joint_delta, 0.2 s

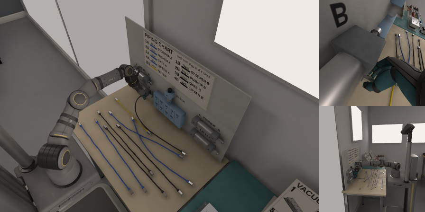R joints 138 -68 124 46 31 71 112, 645 158 93, 35 32 -88, -5 -93 -36, 21, tips 12 22 105, 18 56 106, 3 56 105. Torso joints 567. Base. Camera 106 -616 1058, 43 49 -75, 76 -65 1

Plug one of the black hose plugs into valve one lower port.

R417511454595466434530501t500499500i500500500m500500500 B500500500
